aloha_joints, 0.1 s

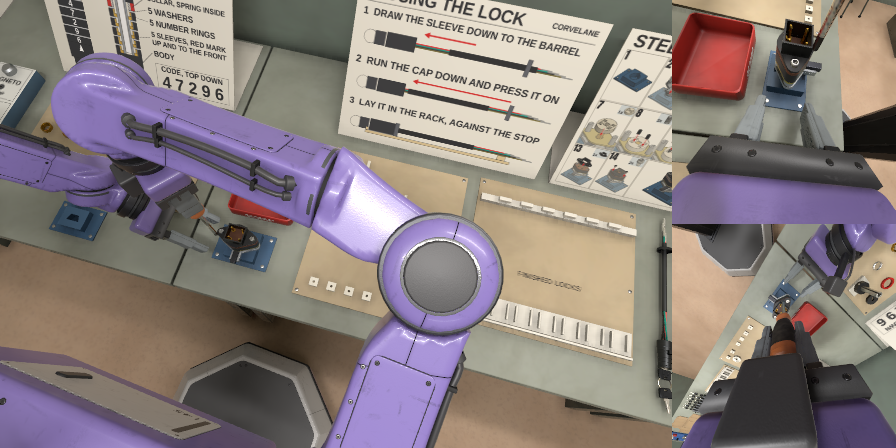R joints 115 9 89 96 -30 -110 -22, 379 70 250, 0 0 -100, 59 81 0, 30. L joints 128 41 14 124 42 -24 45, 392 112 34, 6 -76 -64, -100 -8 0, 50. Torso joints 708. Base. Camera 218 -217 787, 34 13 -93, 34 -94 0
[2.240, 0.715, 0.240, 2.167, 0.729, -0.426, 0.782, 0.53, 2.008, 0.155, 1.547, 1.676, -0.521, -1.916, -0.379, 0.32, 0.708, 0.000, 0.000, 0.000]

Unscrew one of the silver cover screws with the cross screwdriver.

[2.240, 0.715, 0.240, 2.168, 0.728, -0.425, 0.781, 0.53, 2.161, 0.148, 1.419, 1.691, -0.447, -1.766, 0.108, 0.00, 0.708, 0.000, 0.000, 0.000]
